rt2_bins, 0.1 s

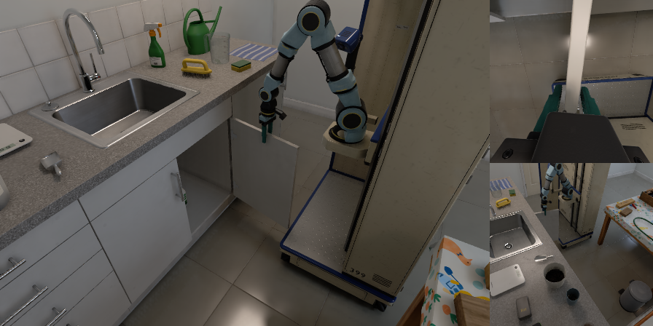R 223 -481 690, 0 0 -100, -99 16 0, 31. Camera 1297 87 1502, -66 -43 -62, -54 84 -1

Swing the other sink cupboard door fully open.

0 128 128 128 128 128 128 148
